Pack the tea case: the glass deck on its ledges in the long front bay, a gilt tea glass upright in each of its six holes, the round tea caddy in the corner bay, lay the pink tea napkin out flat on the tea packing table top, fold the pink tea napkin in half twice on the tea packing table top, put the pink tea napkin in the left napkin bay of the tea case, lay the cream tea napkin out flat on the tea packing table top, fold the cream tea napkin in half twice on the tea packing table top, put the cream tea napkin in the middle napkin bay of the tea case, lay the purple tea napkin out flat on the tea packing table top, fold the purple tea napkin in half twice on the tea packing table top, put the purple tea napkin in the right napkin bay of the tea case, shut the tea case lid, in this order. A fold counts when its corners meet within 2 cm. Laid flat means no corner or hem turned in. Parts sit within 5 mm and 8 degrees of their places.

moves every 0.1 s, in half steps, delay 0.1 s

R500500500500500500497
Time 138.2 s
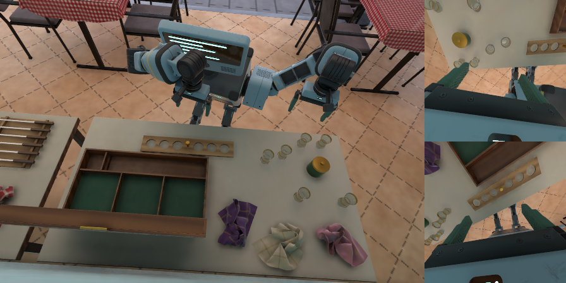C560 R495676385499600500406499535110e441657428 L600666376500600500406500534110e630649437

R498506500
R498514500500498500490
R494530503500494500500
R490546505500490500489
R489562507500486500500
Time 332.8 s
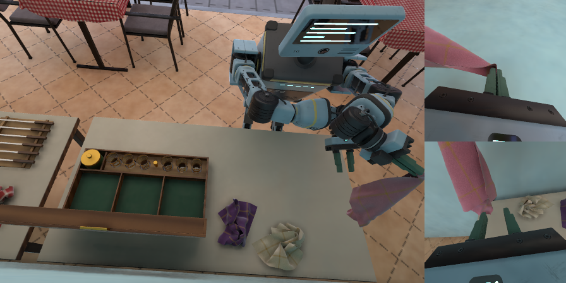C560 R641693330506538408400500493036e560664382 L648633306580518443511402485002e662647382

hold
R501502494
R503502488500502500500
R506504479500504500500e516498503
R512504471500506500504
R513502463500506500500
R512506457500506500500
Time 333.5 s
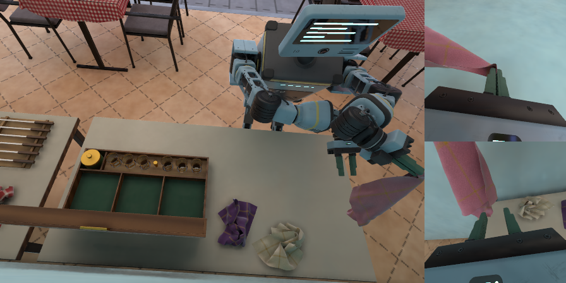C560 R643693325503538408400500497040e564665383 L648633306580518443511402485002e662647382

R508508453500506500500
R504512455
R503512462
R501510468498500500503e508528495
R500508476e504524498
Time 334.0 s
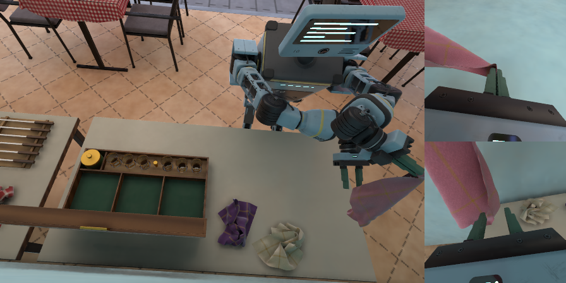C560 R645696313500538407400500500040e569671383 L648633306580518443511402485002e662648382

R501508486500500500495e504512498
Re502504502
R500500500
R500498500
hold
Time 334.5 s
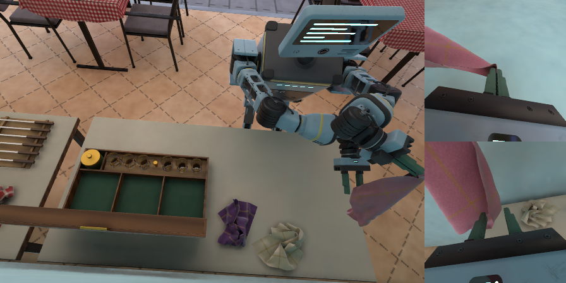C560 R645697310500538407400500500038e570672383 L648633306580518443511402485002e662648382

hold
hold
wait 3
R500500500500500500486
hold
hold
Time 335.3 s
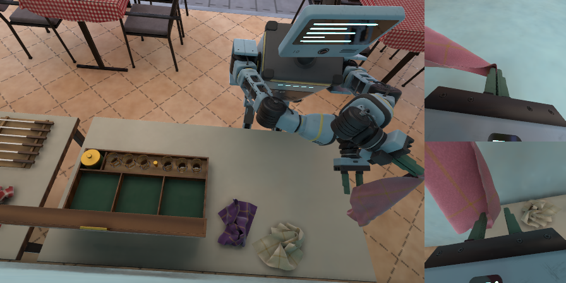C560 R645697310500538407400500500035e570672383 L648633306580518443511402485002e662648382

hold
R500500500500500500487
hold
hold
hold
